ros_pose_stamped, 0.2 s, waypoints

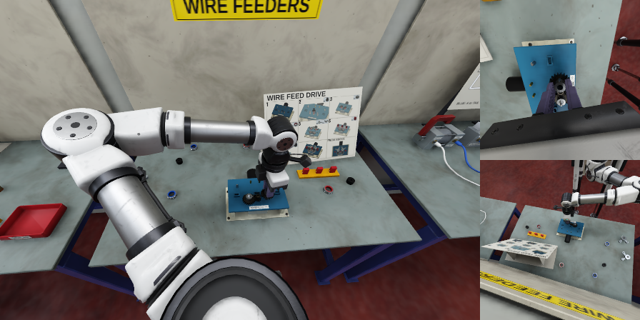R 568 -117 117, 0 0 -100, -98 -18 0, 21. Base. Head -4 47. Camera 250 -5 600, 68 -5 -73, -7 -100 0
pose: {position: {x: 0.5684, y: -0.1173, z: 0.1167}, orientation: {x: -0.766, y: 0.642, z: 0.003, w: 0.001}}
gripper: {position: 0.0210}
base: {forward: 0.0000, left: 0.0000, turn_left: 0.000}
head: {pan: -0.068, tilt: 0.815}

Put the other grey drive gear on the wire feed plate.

pose: {position: {x: 0.5684, y: -0.1173, z: 0.1117}, orientation: {x: -0.766, y: 0.642, z: 0.002, w: 0.001}}
gripper: {position: 0.0000}
